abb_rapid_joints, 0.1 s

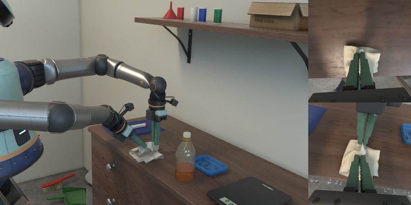R joints 83 -22 -106 63 -131 41 60, 460 301 50, 48 57 -67, 76 -65 -1, 4. L joints 94 53 -103 80 -85 81 75, 503 343 49, 0 -1 -100, 74 -67 0, 3. Torso joints 304. Camera 727 -935 581, -17 95 -28, 98 19 3
T_ROB_R: MoveAbsJ [83.5,-22.2,-106.1,63.2,-131.0,41.2,60.4], vmax, fine, tool0;
T_ROB_R: g_MoveTo 3.6;
T_ROB_L: MoveAbsJ [94.2,52.8,-102.8,80.4,-85.4,81.0,75.1], vmax, fine, tool0;
T_ROB_L: g_MoveTo 3.2;
Set_torso [304.3];

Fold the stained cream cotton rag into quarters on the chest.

T_ROB_R: MoveAbsJ [84.1,-22.3,-106.1,62.2,-127.9,41.7,57.3], vmax, fine, tool0;
T_ROB_R: g_MoveTo 6.0;
T_ROB_L: MoveAbsJ [94.0,51.8,-102.7,79.4,-85.4,80.9,75.1], vmax, fine, tool0;
T_ROB_L: g_MoveTo 5.5;
